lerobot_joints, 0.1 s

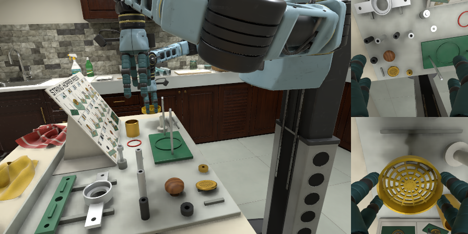R joints 81 55 -92 101 -97 82 127, 479 -246 98, 0 0 -100, -17 99 0, 78, tips 19 -46 131, 19 47 131, -19 46 131, -19 -45 131. L joints 86 40 -67 100 -89 111 -31, 468 162 280, 0 0 -100, 0 -100 0, 112, tips 19 66 131, 19 -66 131, -19 -66 131, -19 66 131. Torso joints 756. Base. Camera 398 680 377, -3 -94 -34, -100 5 -4
{"right_j1.pos": 80.8, "right_j2.pos": 55.1, "right_j3.pos": -91.6, "right_j4.pos": 101.1, "right_j5.pos": -97.4, "right_j6.pos": 81.8, "right_j7.pos": 127.0, "right_grip.pos": 70, "right_thumb_x.pos": 19.0, "right_thumb_y.pos": -46.4, "right_thumb_z.pos": 130.6, "right_index_x.pos": 18.6, "right_index_y.pos": 47.4, "right_index_z.pos": 130.9, "right_middle_x.pos": -18.6, "right_middle_y.pos": 46.5, "right_middle_z.pos": 131.2, "right_ring_x.pos": -18.6, "right_ring_y.pos": -45.1, "right_ring_z.pos": 131.3, "left_j1.pos": 86.3, "left_j2.pos": 40.1, "left_j3.pos": -66.7, "left_j4.pos": 100.0, "left_j5.pos": -89.2, "left_j6.pos": 111.1, "left_j7.pos": -30.5, "left_grip.pos": 100, "left_thumb_x.pos": 18.6, "left_thumb_y.pos": 66.1, "left_thumb_z.pos": 131.0, "left_index_x.pos": 18.6, "left_index_y.pos": -66.1, "left_index_z.pos": 131.0, "left_middle_x.pos": -18.6, "left_middle_y.pos": -66.1, "left_middle_z.pos": 131.0, "left_ring_x.pos": -18.6, "left_ring_y.pos": 66.2, "left_ring_z.pos": 131.0, "t1.pos": 756.5, "forward.pos": 0.0, "left.pos": 0.0, "turn_left.pos": 0.0}

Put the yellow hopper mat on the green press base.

{"right_j1.pos": 85.7, "right_j2.pos": 54.6, "right_j3.pos": -88.1, "right_j4.pos": 104.6, "right_j5.pos": -93.0, "right_j6.pos": 89.1, "right_j7.pos": 130.5, "right_grip.pos": 56, "right_thumb_x.pos": 18.6, "right_thumb_y.pos": -34.7, "right_thumb_z.pos": 130.7, "right_index_x.pos": 18.6, "right_index_y.pos": 28.5, "right_index_z.pos": 130.1, "right_middle_x.pos": -18.6, "right_middle_y.pos": 27.6, "right_middle_z.pos": 130.1, "right_ring_x.pos": -18.6, "right_ring_y.pos": -27.2, "right_ring_z.pos": 130.3, "left_j1.pos": 86.3, "left_j2.pos": 40.1, "left_j3.pos": -66.7, "left_j4.pos": 100.0, "left_j5.pos": -89.2, "left_j6.pos": 111.1, "left_j7.pos": -30.6, "left_grip.pos": 100, "left_thumb_x.pos": 18.6, "left_thumb_y.pos": 66.1, "left_thumb_z.pos": 131.0, "left_index_x.pos": 18.6, "left_index_y.pos": -66.1, "left_index_z.pos": 131.0, "left_middle_x.pos": -18.6, "left_middle_y.pos": -66.1, "left_middle_z.pos": 131.0, "left_ring_x.pos": -18.6, "left_ring_y.pos": 66.2, "left_ring_z.pos": 131.0, "t1.pos": 756.5, "forward.pos": -0.1, "left.pos": 0.0, "turn_left.pos": 0.0}
